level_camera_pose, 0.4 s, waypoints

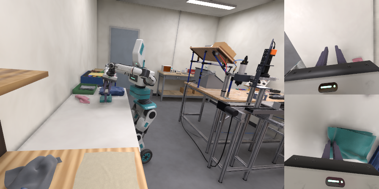R -388 612 1635, -4 99 13, -25 -13 96, 10. L -304 402 1306, -20 98 -4, -98 -20 -2, 30. Base. Camera 1455, 3 29 96, 100 -9 0
R403653659496599513475487596010 L424601576480598496402480498030 B500500500

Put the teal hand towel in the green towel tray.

R403645660496599514474486596006 B499500500
